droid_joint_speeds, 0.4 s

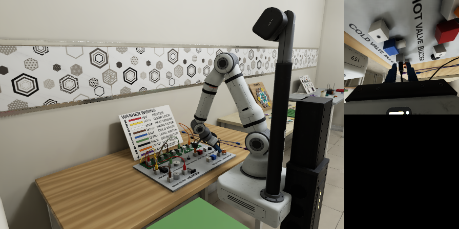R joints -14 20 141 -46 51 159, 339 -60 877, -17 -62 -77, 96 -27 -1, 26. Torso joints 455. Base. Camera -384 958 1415, 72 -65 -25, -68 -73 -3

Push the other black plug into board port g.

[0.15, -0.47, -0.12, 0.48, 0.12, -0.60, 0.77, 0.000, 0.000, 0.000, 0.000]
